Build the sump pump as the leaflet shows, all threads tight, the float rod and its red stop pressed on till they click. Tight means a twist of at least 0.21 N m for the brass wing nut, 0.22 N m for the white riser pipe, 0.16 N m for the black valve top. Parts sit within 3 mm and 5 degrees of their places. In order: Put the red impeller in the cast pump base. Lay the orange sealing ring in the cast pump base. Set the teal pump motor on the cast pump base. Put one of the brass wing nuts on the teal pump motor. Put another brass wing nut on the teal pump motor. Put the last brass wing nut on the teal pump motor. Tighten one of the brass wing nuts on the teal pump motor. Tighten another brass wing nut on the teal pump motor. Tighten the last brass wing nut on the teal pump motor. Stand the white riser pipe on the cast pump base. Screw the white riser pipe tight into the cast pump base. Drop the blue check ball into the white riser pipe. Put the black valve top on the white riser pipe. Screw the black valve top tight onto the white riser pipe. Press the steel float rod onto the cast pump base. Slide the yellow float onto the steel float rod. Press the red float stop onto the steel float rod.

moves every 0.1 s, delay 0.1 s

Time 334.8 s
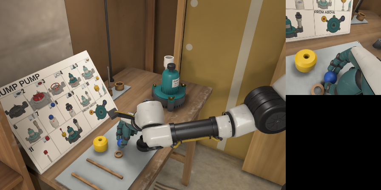C531 R483638402469595493477500597024t515527624i524565625m506567625r490540562l479539556e583581368

Rt500506499i500497500m500496499l500500498
R501497499t500505499i500498499m500497499r500501498l500501499
Rt500504499r499502499
Rt500503499i500499499m500498499r499501501l500501501
R501496500i500499500r500500502l500500502
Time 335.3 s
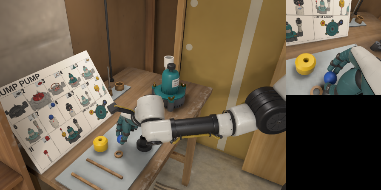C531 R483634402470595493477500597025t515526624i524565625m506567625r490541559l479540553e583582368

R503489507502501500500t500506499i500498500m500497499r500500502
R506479516503502500500t501510498i499496500m500495499r500501500
R509469524504504501500t501511498i499496499r500501498l500500498
R511462530505505501500t501509498
R511458533506505501500t500507499m500496499r500501497l500501498
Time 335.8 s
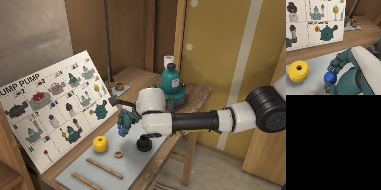C531 R485628407469595497480497598025t515527624i524565626m506567626r490542560l478540554e585582371

R511457534506505501500t500505499i500498500r500500499
R512458535506506501500t500504499m500497499r500500501l501500501
R513460536506506501500t500503499i500499500r500499502l501499502
R515463539506506501500m500498499r500499503l501499502
R517467541505506501500r500499503l500499502
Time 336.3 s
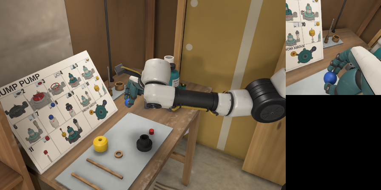C531 R490608425467594509489487599026t515526624i524565626m506567626r490542559l479541554e586582381

R518472544504507501500t500503500l500499502
R519476546504507501500r500500502
R521482547504507500500t501504499
R522487548503507500500
R523491549503507500500t501503499l500500501
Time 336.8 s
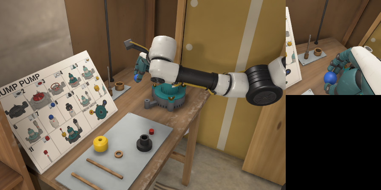C531 R498596448468593520501480598026t515525625i524565626m506567625r490541563l479539556e590578397

R524495549502507500500t500503500
R525497548501507500500t500505499i499498499m500497499
R525497548500507500500t500506499r500500499l501501499
R526497548498506500500t500505499r500500498l501501498
R527497549497506500500t500505499
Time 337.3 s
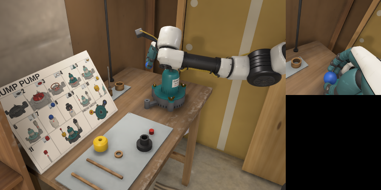C531 R510594473470592525512477597025t515526624i523565625m506567625r490541563l479540557e598572414

R528497549496506501500t500506499r500500498
R529498548494506501500t500507499l500500499
R530497547492505501500m500496499
R531497547491505501500t500506499r500501499l500500499
R530497545491505502500t500505499m500497499
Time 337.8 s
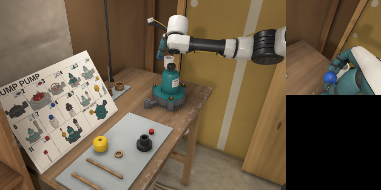C531 R523594498472594519522487597025t515526625i523565625m506567625r490541560l479540555e606560429

R528498540491504502500t500504499
R521504529494503501500t499503499i500499500m500498499r500499501l500500501
R512510516497502500500r500499502l500500502
R505510504
Rt500505499m500497499
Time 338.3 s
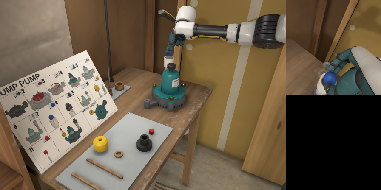C531 R535596516470595509528500596026t515526624i524565625m506567625r490541561l478540555e607551435

R501498498t501506499i500498499
R502498498500500500500m500496499r499500499l500500499
hold
Rt500506499i499497500r500501498l500500498
R501500498t500507499r500501498
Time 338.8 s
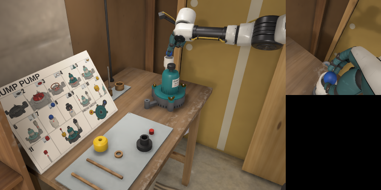C531 R535597516471595509528500596025t515526624i524565625m506567625r490541561l478540555e606552435

R501505498r500501498l501501498
R501508498t500506499i500498499
R501507498t500504499m500497499r500500501l501500500
R502504498t500502500i500499500m500499500r500500501l500500501
Rt500501500i500500501m500499500
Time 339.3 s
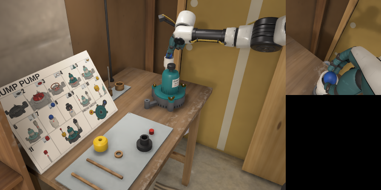C531 R535601516471595509528500596025t515526625i524565625m506567625r490542559l479541553e605553434

Rt500498500i500502500m500502500r500500499
R501498498t500496500i500504500m500504500
Rt500493500i500509500m500509500r500499501l500499501
Rm500506500r500499504l500498503
Rt500497500r500499505l500499504
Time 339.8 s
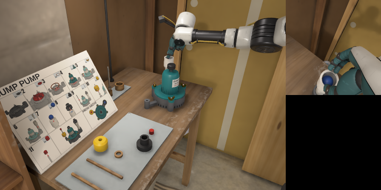C531 R535601516471595509528500596035t515522625i524570626m506572625r490542559l478541554e605553434

Rr500499504l501499504
Rm500499500r500500502l501500502
Rr500500502l501500501
Rl500500501
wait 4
R501497498
hold
hold
hold
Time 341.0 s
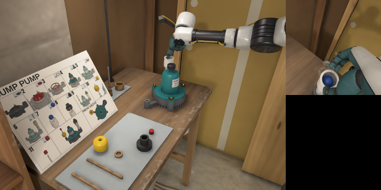C531 R535601516471595509528500596041t515519625i524575626m506574625r490540566l479539560e605553434

R501485497
R500473494501499500500t500499500i500502500m500502500
R494470483505494499500
R488479468508489497500t500497500i500503500m500504500
R484488457511486496500
R482493454512485496500t500496500i500504500m500504500
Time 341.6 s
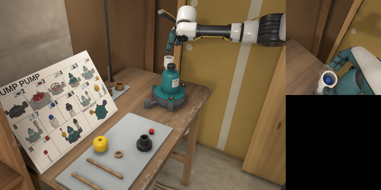C531 R532592510472595512521493598045t515517625i524577626m506577626r490540566l479539560e612550438

R481496453511484496500
R481496452511483496500t500496500i500504500m500504500
R482496452510483496500t500496500
R483497451509483496500t500495500i500504500m500504500
R483497450507482497500
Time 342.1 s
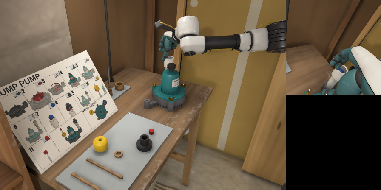C531 R524590488473593524493473596056t515512625i524582626m506582626r490540566l479539560e618556435

R484498449506481497500t500496500i500504500m500504500
R485498449505480497500
R485499450503481496500t500497500i500503500m500503500
R485500449502480496500
R486502450501480496500t501497500i500503500m500503500
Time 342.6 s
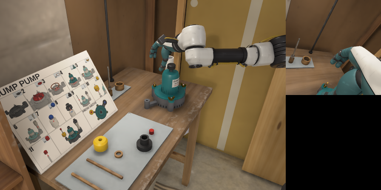C531 R516590463471593524462465586066t514507625i524587626m506587626r490540566l479539560e620566428

R488506450501481495500
R488511452500481494500t500497500i500502500m500502500
R488517452499481493500
R489522454499481492500m500501500
R491527455498482491500
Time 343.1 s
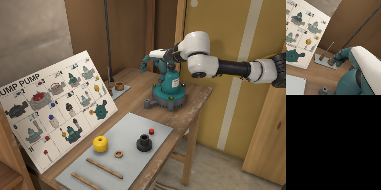C531 R509595439473595516433470567073t515503625i524590626m506590626r490540566l479539560e617578415

R492532457497483491500
R492536459496484490500
R493539461496484489500
R494539463497484489500
R494537465497485490500
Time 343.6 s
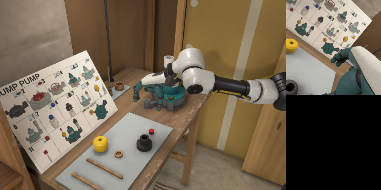C531 R506612417487599505412486546074t515502625i524590626m506591625r490540566l479539560e612587398

R495530471497488492500
R497523477498491493500
R499512486499495496500
R500504494
hold
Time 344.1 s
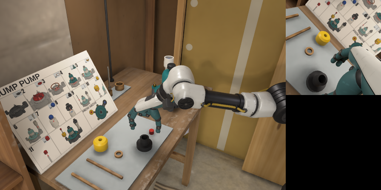C531 R504626404500600500404500528074t515502625i524590626m506591625r490540566l479539560e606589387

hold
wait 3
R500499500
hold
hold
hold
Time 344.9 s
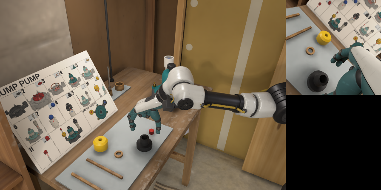C531 R504627404500600500404500528074t515502625i524590626m506591625r490540566l479539560e606589387

R499508499
R499519498
R499529498
R500531499
R500529499
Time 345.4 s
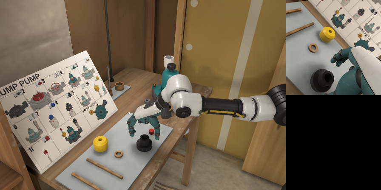C531 R503635404500600500404500528074t515502625i524590626m506591625r490540566l479539560e606589385

R501523498
R500513499
R501506499
R500501499
R501500499
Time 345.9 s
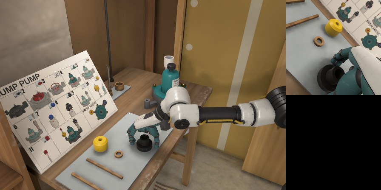C531 R503644404500600500404500528074t515502625i524590626m506591625r490540566l479539560e605590383

hold
hold
Rt500509500i500491500m500488500
hold
Rt500508499i500491499m500489499
Rt500508499i500497499
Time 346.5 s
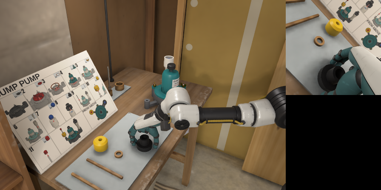C531 R503644404500600500404500528059t515509625i524583626m506582626r490540566l479539560e605590383

Rt500498500m500499500
Rt501515498i499492499m500491498r500500499l500500499
Rt502533493i498483498m499482495r500500497l501500497
Rt504546486i498478495m499477492
R501492499t503540489i498481496m500479493r500500497l501501497
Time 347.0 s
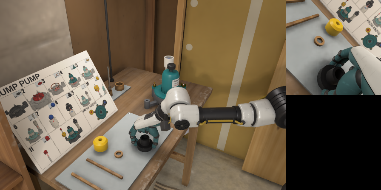C531 R503644404500600500404500528051t515513624i523578625m506578625r490540565l479539558e605590383

R501481499t502537490i498480496m500479494r500500497
R500470503501498502500t501531493i499484497m500482496r500500497l500500498
R500462509503495504500t501524495i499487498m500485497r500500497l500500498
R501457516505492507500t501518498i499491499m501489498l500500498
R502454520506490509500t500513498i499493499m501491498r500501497l500501498
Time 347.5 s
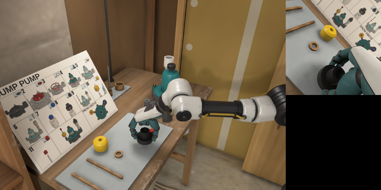C531 R503635406497600502403497526050t515512624i524577625m506578626r490540560l479540554e607589386

R502453522506488510500t500510499i499496500m500493499l500501498
R501454522507488510500t500509500i499497500m500494499
R501455521507488510500t501513499i499495499m500492498r499501499l500501499
R501457520506489509500t501519498i499492499m500490498
R501462517505490508500t502524497i499490499m500488497r500501499
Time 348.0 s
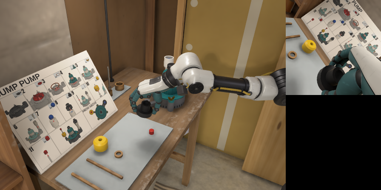C531 R503612417479597511402479505052t515511624i524577625m506577626r490541557l478541552e615583405

R500469514505492507500t502525496i499490499m500487497r500501499
R500480509503495505500
R500490504t501522497m500488497
Rt501520497i499491498
Rt501519498i499492499m500489497
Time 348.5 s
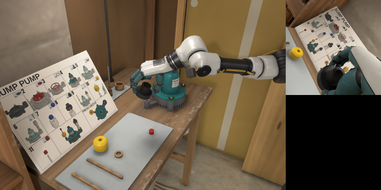C531 R503599424468594514405469492051t515512624i524577625m507577626r490542556l478541551e620574420

Rt501518498
hold
hold
B502500497
B508499489
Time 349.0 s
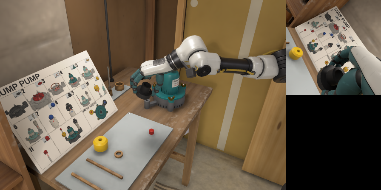C531 R503600424468594514405469493051t515511624i524577625m507577626r490542556l478541551e620574420

Rm500490498 B517497477
B526495465
B534494455
Rt501518498 B541493447
B546492440
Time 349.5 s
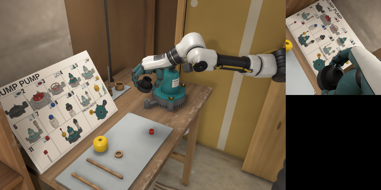C531 R503599437470594517405469502051t515511624i524577625m507577626r490542556l478541551e619574422

B548491436
B548491436
B546491437
B543492442
B538493449
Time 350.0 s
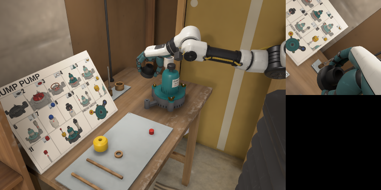C531 R507600468475594523408469523051t515511624i524577625m507577626r490542556l478541551e618574427

B532494458
B524496468
B514498481
hold
R502496496501500500500
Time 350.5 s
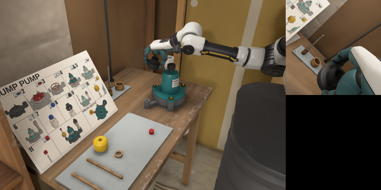C531 R514600486478594526412470535051t515511624i524577625m507577626r490542556l478541551e618574431

hold
hold
hold
hold
Rt502517498i499493499
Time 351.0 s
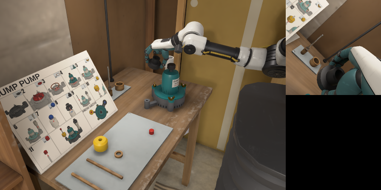C531 R515599485478594527412469535051t515511624i524577625m507577626r490542556l478541551e618574430

hold
hold
R504495506499496498500
R508493514497491497500
R512490522495487495500
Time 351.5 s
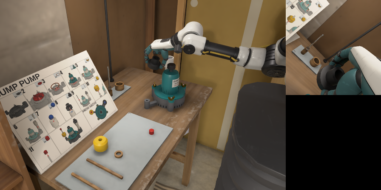C531 R515599486478594526411470534051t516511625i524577625m507577626r490542556l478541551e618573431

R515491525494486494500
R516491527495485493500
R516493526495485493500
R516494525495484493500
R516496525495484493500t499517498
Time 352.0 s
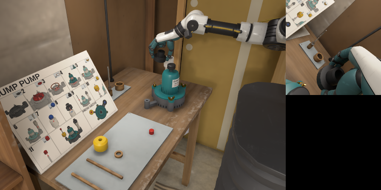C531 R522597499484598513403482514051t516511625i524577625m507577626r490542556l478541551e621555446

R516497525495484493500
R516498524496484492500
R516498524497484492500
R515500521497485492500
R511505514498489494500
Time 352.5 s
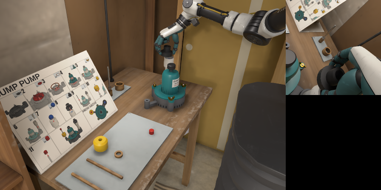C531 R531596512494600503401494487051t515511624i524577625m507577626r490542556l478541551e604551451

R507510506499493496500
R504509501
hold
hold
hold
